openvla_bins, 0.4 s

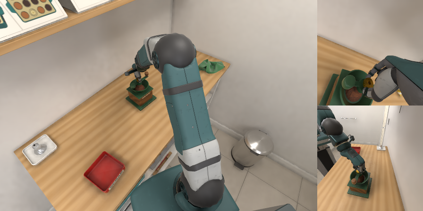R -120 -156 920, 0 62 79, -35 -74 58, 10, tips 11 29 123, 19 64 125, 6 44 71. Camera 803, 0 -62 -78

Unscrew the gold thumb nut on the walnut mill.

128 128 128 128 128 128 38 125 111 132 130 145 133 128 128 128
